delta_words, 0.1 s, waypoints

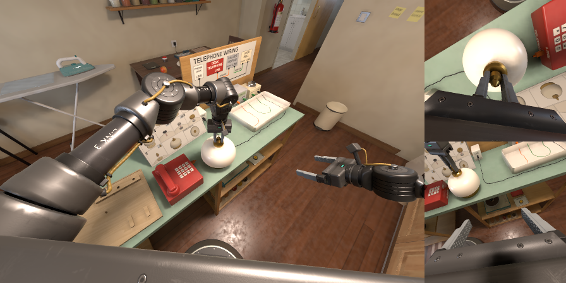R 382 479 295, -42 64 64, 84 0 55, 110. L 33 545 492, 0 100 1, -100 0 1, 24. Base. Head 5 49. Camera 707, 0 75 66, 100 0 0

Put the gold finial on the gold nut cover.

R near 1 tipaway 0 L down 1 cw 18 close 5 B500500499 E504501
